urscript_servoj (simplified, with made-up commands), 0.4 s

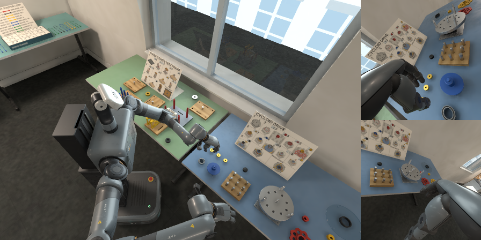R joints 69 108 -66 105 -83 54 -162, 539 -360 305, 0 0 -100, 100 0 0, 96, tips 17 -13 122, 29 106 123, 6 107 125, -18 107 121. L joints 41 24 -42 108 17 -97 57, 588 36 176, -2 0 -100, -100 -2 2, 36, tips 16 -20 124, 26 -73 125, 6 -73 125, -13 -40 67. Torso joints 591. Base. Camera 337 -547 1207, 5 63 -78, 100 -5 3
right: servoj([1.2108, 1.8926, -1.1442, 1.8409, -1.4472, 0.9363, -2.8195])
right: rq_move(0)
right: set_thumb([0.017, -0.013, 0.122])
right: set_index([0.029, 0.106, 0.123])
right: set_middle([0.006, 0.107, 0.125])
right: set_ring([-0.018, 0.107, 0.121])
left: servoj([0.7175, 0.4142, -0.7311, 1.8799, 0.2990, -1.6941, 0.9949])
left: rq_move(159)
left: set_thumb([0.016, -0.020, 0.124])
left: set_index([0.026, -0.073, 0.125])
left: set_middle([0.006, -0.073, 0.125])
left: set_ring([-0.013, -0.040, 0.067])
set_torso([0.591])
set_base([0.000, 0.000, 0.0000])

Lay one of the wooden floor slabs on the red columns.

right: servoj([1.2103, 1.8932, -1.1448, 1.8405, -1.4459, 0.9352, -2.8209])
left: servoj([0.5973, 0.5591, -0.6095, 1.9663, 0.3747, -1.6110, 0.8558])
left: rq_move(157)
set_base([0.000, 0.000, 0.0004])
